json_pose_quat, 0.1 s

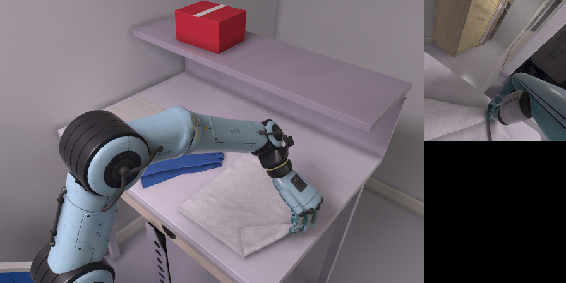R 720 226 41, 3 -3 -100, 73 -69 4, 0, tips 17 44 150, 25 61 150, 4 59 150, -15 57 145, -33 60 130. Camera 456 -380 788, 3 79 -61, 100 -4 0
{"arm": {"position": [0.720, 0.226, 0.041], "rotation": [0.021, 0.918, 0.396, 0.007], "gripper": 0.000, "thumb": [0.017, 0.044, 0.150], "index": [0.025, 0.061, 0.150], "middle": [0.004, 0.059, 0.150], "ring": [-0.015, 0.057, 0.145], "little": [-0.033, 0.060, 0.130]}}

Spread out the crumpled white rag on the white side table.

{"arm": {"position": [0.720, 0.224, 0.037], "rotation": [0.022, 0.918, 0.396, 0.008], "thumb": [0.020, 0.066, 0.143], "index": [0.024, 0.051, 0.146], "middle": [0.005, 0.054, 0.147], "ring": [-0.015, 0.058, 0.145]}}
